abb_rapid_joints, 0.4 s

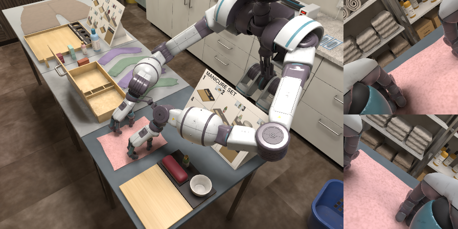R joints 63 33 -43 101 25 -78 41, 786 -145 23, 2 0 -100, 100 4 2, 48, tips 21 19 154, 29 85 155, 6 89 155. L joints 97 33 -91 98 37 -66 73, 789 27 23, 2 0 -100, -100 7 -2, 50, tips 21 -16 154, 30 -87 154, 6 -86 155. Torso joints 465. Base. Camera 1104 684 1064, -41 -54 -73, -82 57 3
T_ROB_R: MoveAbsJ [62.9,32.9,-43.2,101.4,24.9,-78.0,41.1], vmax, fine, tool0;
T_ROB_R: g_MoveTo 47.5;
T_ROB_R: Set_thumb [20.8,19.0,153.5];
T_ROB_R: Set_index [29.5,85.2,155.2];
T_ROB_R: Set_middle [5.9,88.6,155.0];
T_ROB_L: MoveAbsJ [96.7,32.9,-91.1,97.9,36.6,-66.3,73.0], vmax, fine, tool0;
T_ROB_L: g_MoveTo 50.0;
T_ROB_L: Set_thumb [21.3,-16.1,153.8];
T_ROB_L: Set_index [30.0,-86.7,154.3];
T_ROB_L: Set_middle [5.8,-86.2,154.5];
Set_torso [464.6];
Set_base [0.0,0.0,0.0];

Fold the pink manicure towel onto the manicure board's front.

T_ROB_R: MoveAbsJ [62.9,32.9,-43.2,101.3,24.8,-77.8,41.1], vmax, fine, tool0;
T_ROB_R: g_MoveTo 29.4;
T_ROB_R: Set_thumb [21.0,27.4,152.7];
T_ROB_R: Set_index [29.5,73.5,154.4];
T_ROB_R: Set_middle [5.9,78.5,154.2];
T_ROB_L: MoveAbsJ [96.6,32.9,-91.2,97.9,36.1,-66.2,73.2], vmax, fine, tool0;
T_ROB_L: g_MoveTo 42.3;
T_ROB_L: Set_thumb [21.3,-17.1,152.8];
T_ROB_L: Set_index [30.0,-80.2,154.3];
T_ROB_L: Set_middle [5.8,-78.5,153.7];
Set_base [0.1,0.0,0.0];
